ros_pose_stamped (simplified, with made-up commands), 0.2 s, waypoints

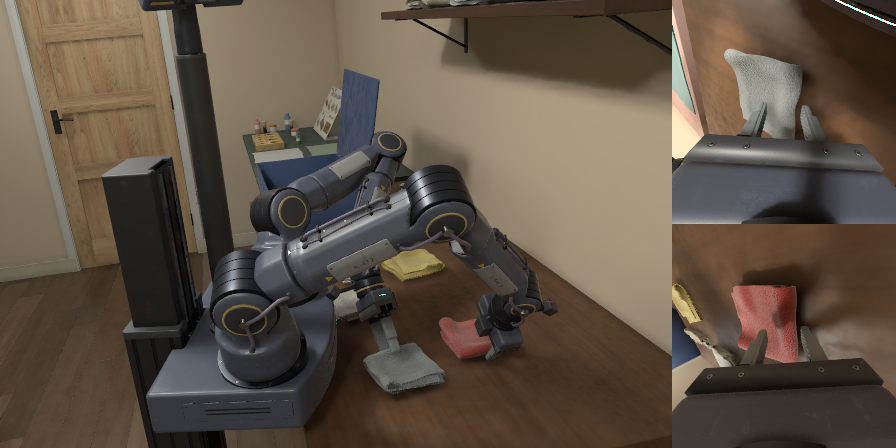R 493 49 33, -15 57 -81, 21 -78 -59, 48. L 288 45 32, 26 -53 -81, -35 73 -59, 49. Base. Camera 280 -1063 711, -7 94 -33, 100 5 -8
right_pose: {position: {x: 0.4931, y: 0.0490, z: 0.0330}, orientation: {x: -0.943, y: -0.124, z: 0.040, w: 0.307}}
right_gripper: {position: 0.0476}
left_pose: {position: {x: 0.2882, y: 0.0445, z: 0.0323}, orientation: {x: -0.212, y: 0.927, z: -0.301, w: 0.071}}
left_gripper: {position: 0.0487}
base: {forward: 0.0000, left: 0.0000, turn_left: 0.000}

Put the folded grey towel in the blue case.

right_pose: {position: {x: 0.4931, y: 0.0490, z: 0.0310}, orientation: {x: -0.945, y: -0.123, z: 0.040, w: 0.302}}
right_gripper: {position: 0.0397}
left_pose: {position: {x: 0.2883, y: 0.0425, z: 0.0303}, orientation: {x: -0.212, y: 0.927, z: -0.301, w: 0.071}}
left_gripper: {position: 0.0397}
base: {forward: 0.0002, left: -0.0002, turn_left: -0.001}
